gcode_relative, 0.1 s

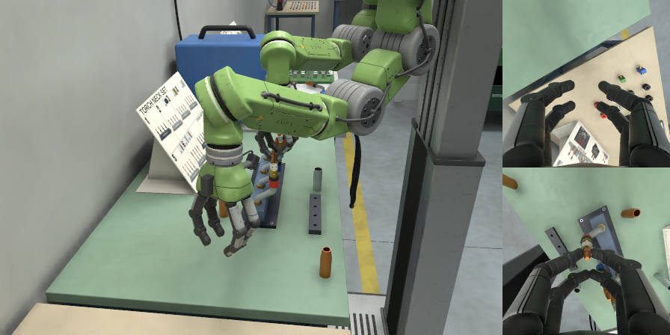R 307 95 189, 0 0 -100, 91 -41 0, 7, tips 18 -10 146, 18 13 146, -18 11 144, -18 -1 143. L 370 486 201, 4 7 -100, -86 50 0, 34, tips 18 25 147, 18 -25 146, -18 -25 146, -18 25 146. Base. Camera 230 1089 652, 13 -88 -45, -99 -13 -3

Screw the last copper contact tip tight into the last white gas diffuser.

T1 G91 G1 X-0.3 Y-0.3 Z-1.0 A0.0 B0.0 C0.0 S0.0
T2 G91 G1 X0.1 Y-0.3 Z0.1
